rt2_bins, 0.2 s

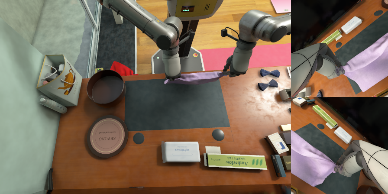R 525 -168 203, -20 0 -98, 98 6 -20, 0, tips 17 40 135, 19 53 135, 7 49 68, -11 46 60. L 524 82 202, -20 0 -98, -98 5 20, 0, tips 17 -41 135, 18 -55 136, 7 -49 68, -11 -47 60. Camera 882 -266 856, -36 -5 -93, 3 100 -7

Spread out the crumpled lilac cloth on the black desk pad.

0 149 128 105 127 115 128 255 128 128 128 128 128 128 128 128 128 128 128 128 149 128 106 128 115 128 255 128 128 128 128 128 128 128 128 128 128 128 128
